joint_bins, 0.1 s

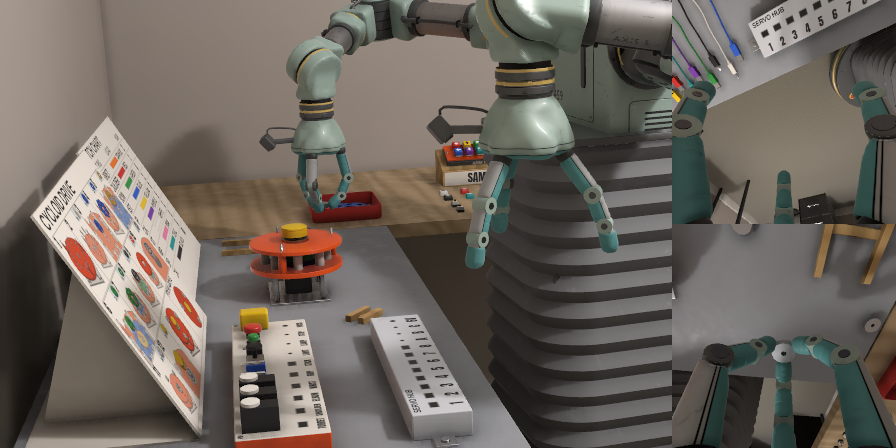R joints 102 54 -114 113 -115 89 -29, 446 -285 93, 0 0 -100, -49 -87 0, 19, tips 0 -18 146, 15 9 146, -15 8 145. L joints 118 83 -106 103 -128 125 -113, 378 508 209, 0 0 -100, 0 -100 0, 142, tips 0 82 147, 71 -41 147, -71 -41 147. Torso joints 322. Base. Camera 781 1525 494, -19 -95 -23, -98 21 -6

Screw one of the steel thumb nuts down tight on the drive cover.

132 120 128 128 133 127 92 7 128 128 128 128 128 128 129 128 128 128 128 128 128 128 128 128 255 128 128 128 128 128 128 128 128 128 128 128 128 128
